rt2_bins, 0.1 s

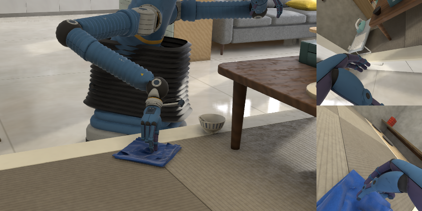R 464 -1011 44, 9 -18 -98, 4 -98 19, 9, tips 16 24 144, 15 62 142, 6 34 82, -9 31 71. L 703 -28 426, 0 0 -100, -100 0 0, 116, tips 15 27 139, 23 -111 142, 6 -111 142, -10 -112 137. Camera 992 -2520 749, -31 90 -32, 94 33 2

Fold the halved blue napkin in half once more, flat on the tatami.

0 128 129 127 131 126 142 234 128 128 128 128 128 128 128 128 128 128 128 128 128 128 128 128 128 128 0 128 128 128 128 128 128 128 128 128 128 128 128
